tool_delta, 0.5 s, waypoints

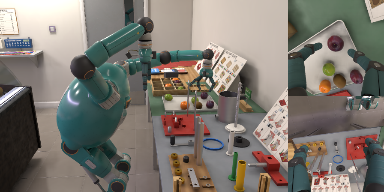R 2 321 1100, 0 100 0, 5 0 100, 126, tips 0 -75 146, 12 74 147, -12 74 147. L 398 552 1690, -3 100 2, 84 4 -54, 90, tips 0 36 144, 12 -39 147, -12 -103 128. Base. Camera 629, -1 33 94, 100 2 0

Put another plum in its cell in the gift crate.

R500500500 L498500537500500500499t500499499i500500500m500500500 B500500500
